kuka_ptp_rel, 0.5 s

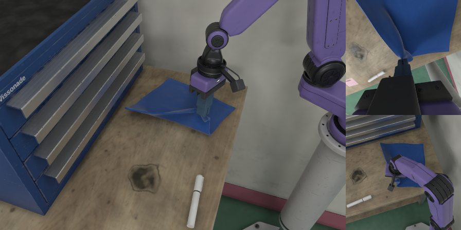R joints 26 -48 11 128 8 37 37, 388 66 100, 4 10 -99, -36 -92 -11, 3. Camera 283 639 668, 22 -66 -71, -95 -32 0

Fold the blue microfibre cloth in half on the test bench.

PTP_REL {A1 16.01, A2 -0.42, A3 -0.95, A4 10.62, A5 14.99, A6 -8.89, A7 -29.60}
GRIP(3.3)
